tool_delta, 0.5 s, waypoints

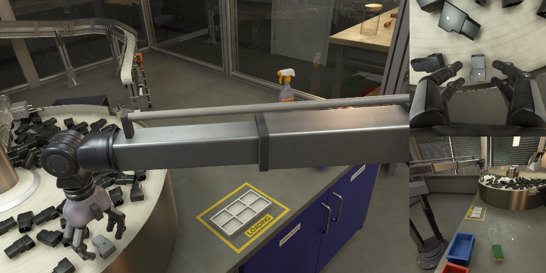R -290 565 481, 0 100 0, 67 0 74, 53, tips 18 -35 146, 18 34 146, -18 34 146, -18 -35 146. Camera 830, -5 53 84, 100 9 0

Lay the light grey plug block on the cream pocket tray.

R500500511500500500501t500499500i500500500m500500500r500500500
